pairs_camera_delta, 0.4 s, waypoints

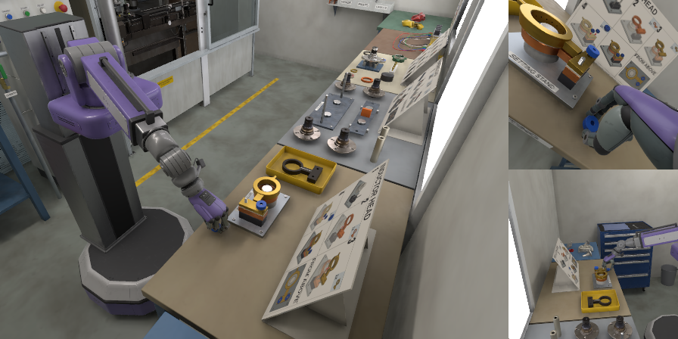R -113 167 924, -4 78 62, 88 32 -35, 23, tips 15 28 121, 24 64 123, 6 66 122, -8 29 70, -16 30 60. Camera 1594, 4 -78 -62

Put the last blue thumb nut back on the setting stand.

position x=+4 y=-52 z=-40 rotation rx=+0.1 ry=-1.9 rz=-1.5 grip=-15 thumb thumb_x=+1 thumb_y=+11 thumb_z=-3 index index_x=-1 index_y=-7 index_z=-2 middle middle_x=+0 middle_y=-5 middle_z=-2 ring ring_x=+0 ring_y=-1 ring_z=-5 little little_x=+0 little_y=+1 little_z=-2
